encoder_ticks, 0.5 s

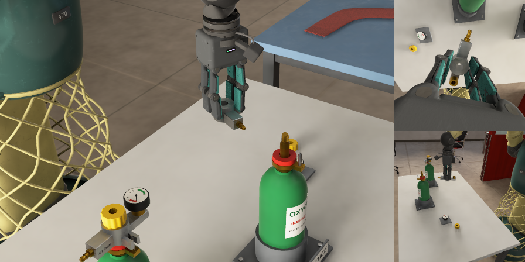R joints 146 -1 5 101 -3 -46 36, 755 -169 258, 0 0 -100, -48 -88 0, 37. Torso joints 579. Camera 1220 -978 820, -45 70 -56, 85 52 -5
3711,2038,2105,3193,2016,1525,2452,37,579

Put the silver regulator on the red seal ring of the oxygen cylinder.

3681,1990,2009,3055,2130,1416,2723,0,580
